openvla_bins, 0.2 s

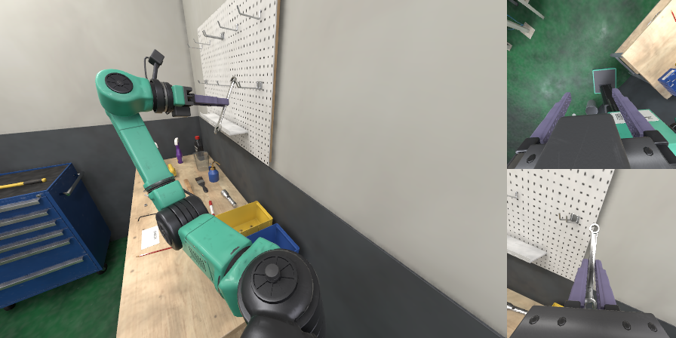R -88 -186 474, 76 -17 62, 64 13 -75, 13. L -374 172 -124, 0 88 47, 27 -45 85, 80. Camera 702, 0 -88 -47

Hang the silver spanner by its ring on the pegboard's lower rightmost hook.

130 125 127 126 130 127 0 128 128 128 128 128 128 255
